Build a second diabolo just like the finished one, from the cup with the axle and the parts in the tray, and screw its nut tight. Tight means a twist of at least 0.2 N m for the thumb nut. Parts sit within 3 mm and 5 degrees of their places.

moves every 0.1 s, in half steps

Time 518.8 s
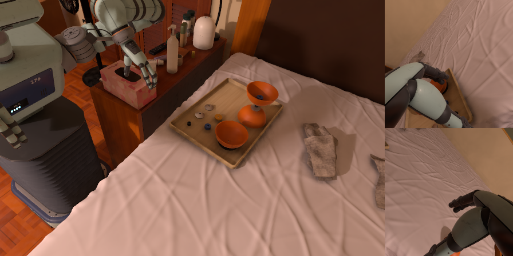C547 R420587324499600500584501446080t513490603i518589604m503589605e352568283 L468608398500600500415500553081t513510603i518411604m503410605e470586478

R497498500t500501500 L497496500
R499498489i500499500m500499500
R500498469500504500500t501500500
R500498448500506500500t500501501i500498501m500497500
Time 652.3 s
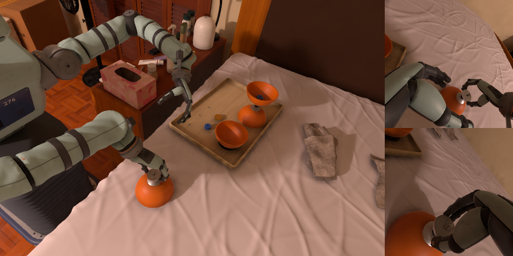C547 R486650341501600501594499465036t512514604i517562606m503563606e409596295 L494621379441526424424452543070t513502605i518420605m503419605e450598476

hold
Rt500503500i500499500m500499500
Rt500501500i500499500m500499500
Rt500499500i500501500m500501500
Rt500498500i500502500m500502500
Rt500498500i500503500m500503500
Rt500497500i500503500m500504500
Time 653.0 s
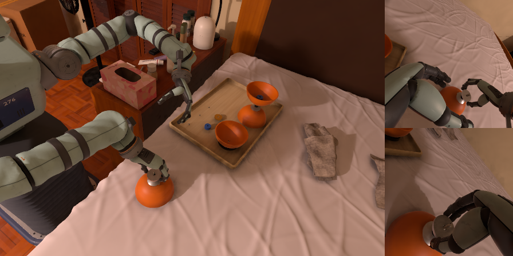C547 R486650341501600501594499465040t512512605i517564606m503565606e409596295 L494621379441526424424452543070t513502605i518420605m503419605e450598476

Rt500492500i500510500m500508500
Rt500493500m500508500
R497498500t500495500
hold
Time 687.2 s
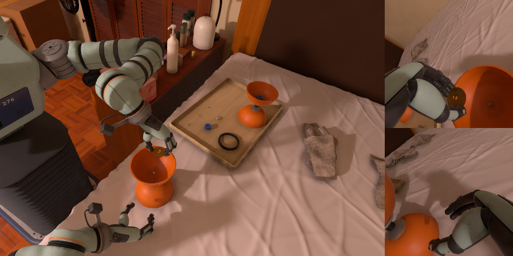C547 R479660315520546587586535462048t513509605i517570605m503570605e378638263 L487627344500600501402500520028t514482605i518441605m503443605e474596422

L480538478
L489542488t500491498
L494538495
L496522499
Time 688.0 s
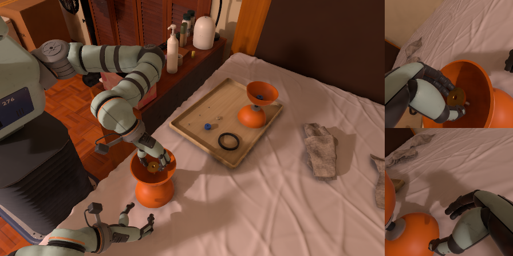C547 R479660315520546587586535462048t513509605i517570605m503570605e378638263 L484638340500600500402500520027t513481604i517441605m503442605e475601419

L497508500
L499514502
L497516503
L496514502
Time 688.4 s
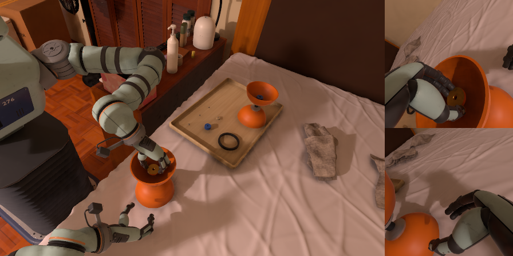C547 R479660315520546587586535462048t513509605i517570605m503570605e378638263 L484642340500600500402500520027t513481604i517441605m503442605e475603419

L497510500
hold
hold
hold
L499498502
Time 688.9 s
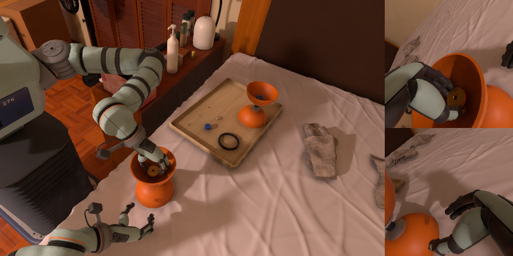C547 R479660315520546587586535462048t513509605i517570605m503570605e378638263 L484643340500600500402500520027t513481604i517441605m503442605e475604419

L497500503
L497500503
L499500502
L499502502
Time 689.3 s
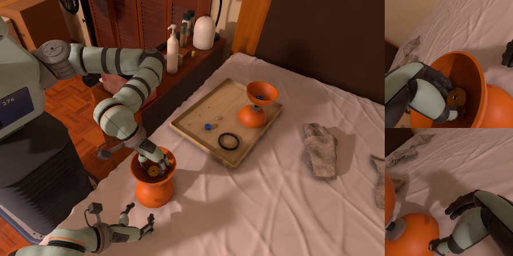C547 R479660315520546587586535462048t513509605i517570605m503570605e378638263 L484644341500600500402500520027t513481604i517441605m503442605e475605419

L497502500
L497502500
hold
L499500502
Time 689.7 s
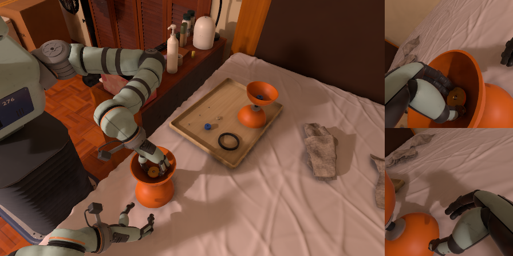C547 R479660315520546587586535462048t513509605i517570605m503570605e378638263 L484645340500600500402500520027t513481604i517441605m503442605e475605419

L499500502
hold
hold
L497498500
Lt500494499i500505499
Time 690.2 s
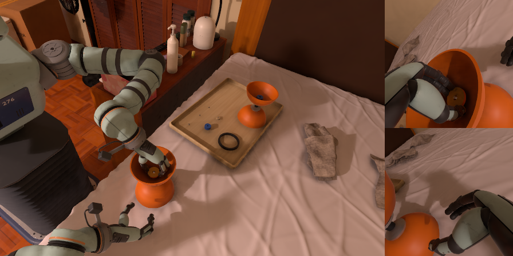C547 R479660315520546587586535462048t513509605i517570605m503570605e378638263 L484646340500600500402500520027t513481604i517441605m503442605e475606419

Lt500498500i500502500m500501500
Lt500501500i500499500m500499500
Lt500501500i500498500m500498500
Lt500502500i500498500m500497500
Lt500503500i500497500m500497500
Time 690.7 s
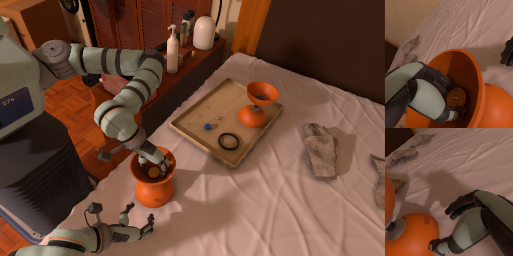C547 R479660315520546587586535462048t513509605i517570605m503570605e378638263 L484646340500600500402500520029t513482604i517439605m503441605e475606419

Lt500505500i500496500m500496500
Li500496500
Lt500506500i500496500m500497500
Lt500506500i500496500m500497500
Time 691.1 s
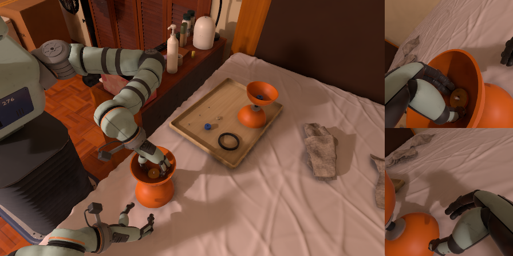C547 R479660315520546587586535462048t513509605i517570605m503570605e378638263 L484645340500600500402500520032t513483604i517438605m503439605e475606419

Lt500506500i500496500
Lt500507500i500495500
Lm500497501
L499494502t501507501i499495501
L499488502t501508501i499495501m500497501
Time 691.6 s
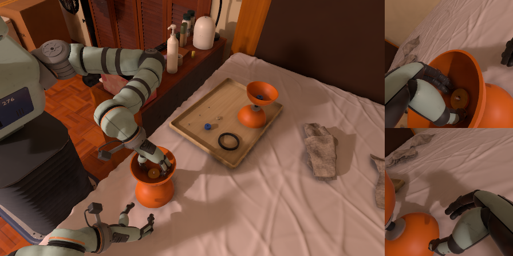C547 R479660315520546587586535462048t513509605i517570605m503570605e378638263 L484645341500600500402500520038t513486604i517435605m503437605e475606419

L497480500i500496501
L496470502t500503500i500498500m500501500
L497464500t499496500i501502500m500500499
L497464500t499494500i501504499
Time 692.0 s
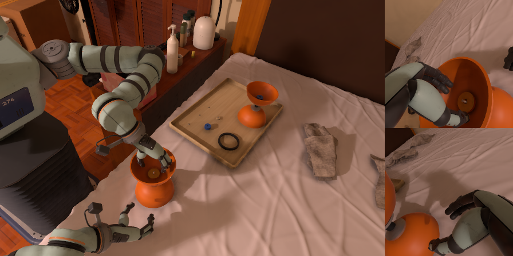C547 R479660315520546587586535462048t513509605i517570605m503570605e378638263 L484640340500600500402500520045t514491604i517432606m503436606e475602419

L497466500
L499472502
L499484502
hold
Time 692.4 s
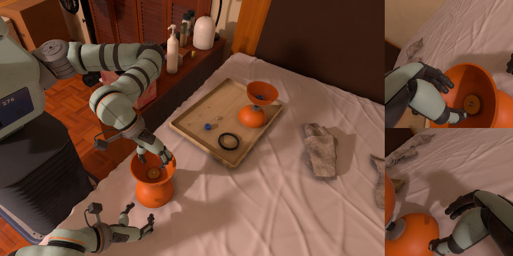C547 R479660315520546587586535462048t513509605i517570605m503570605e378638263 L484635340500600500402500520038t513486605i518436605m503435605e474599419

hold
L500480503
L504462508t500501500i500499500e499494502
L507458516
